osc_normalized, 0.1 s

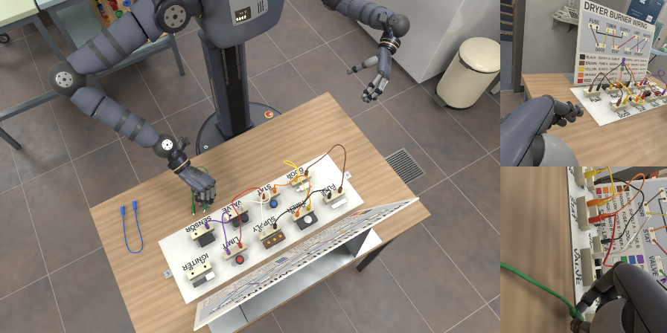R 462 -379 24, 50 -30 -81, 67 73 14, 0, tips 14 36 124, 16 58 126, 7 44 68, -10 41 60, -21 41 54. L 399 237 141, -16 -79 -59, -96 25 -9, 96, tips 15 12 123, 21 -106 124, 4 -106 125, -13 -107 122, -28 -104 102. Camera 941 -442 1131, -42 20 -89, 51 86 -4

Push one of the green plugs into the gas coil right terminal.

[0.027, 0.007, 0.000, 0.012, -0.006, -0.044, 1.00, 0.000, 0.000, 0.000, 0.000, 0.000, 0.000, 0.000, 0.000, 0.000, 0.000, 0.000, 0.000, 0.000, 0.000, 0.000, 0.000, 0.000, 0.000, 0.000, 0.000, 0.000, -1.00, 0.000, 0.000, 0.000, 0.000, 0.000, 0.000, 0.000, 0.000, 0.000, 0.000, 0.000, 0.000, 0.000, 0.000, 0.000]
